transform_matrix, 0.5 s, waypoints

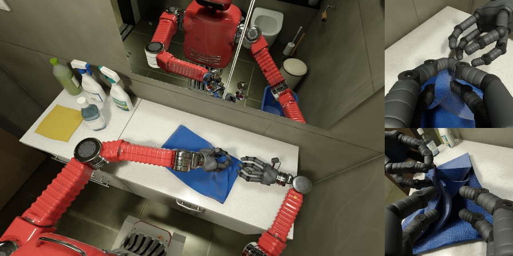R 608 -364 90, 11 97 -23, 86 -21 -46, 29, tips 18 -23 146, 18 22 146, -18 22 146, -18 -22 146. L 596 -286 121, 46 -69 -56, -83 -56 1, 0, tips 19 4 147, 18 -6 148, -18 -7 147, -18 8 148. Camera 257 -206 922, 48 11 -87, 32 -95 5
right matrix: 0.497 0.861 0.110 0.608 0.147 -0.208 0.967 -0.364 0.855 -0.464 -0.230 0.090; gripper: 0.029; thumb: 0.018 -0.023 0.146; index: 0.018 0.022 0.146; middle: -0.018 0.022 0.146; ring: -0.018 -0.022 0.146
left matrix: 0.315 -0.831 0.460 0.596 -0.461 -0.557 -0.691 -0.286 0.830 0.005 -0.558 0.121; gripper: 0.000; thumb: 0.019 0.004 0.147; index: 0.018 -0.006 0.148; middle: -0.018 -0.007 0.147; ring: -0.018 0.008 0.148

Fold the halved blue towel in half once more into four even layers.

right matrix: 0.680 0.729 0.084 0.623 0.096 -0.202 0.975 -0.350 0.727 -0.654 -0.207 0.092; gripper: 0.018; thumb: 0.018 -0.016 0.146; index: 0.018 0.015 0.145; middle: -0.018 0.015 0.145; ring: -0.018 -0.015 0.146
left matrix: 0.314 -0.831 0.459 0.596 -0.461 -0.556 -0.691 -0.286 0.830 0.006 -0.558 0.121; thumb: 0.019 -0.022 0.131; index: 0.018 0.034 0.119; middle: -0.018 0.032 0.120; ring: -0.018 -0.031 0.121
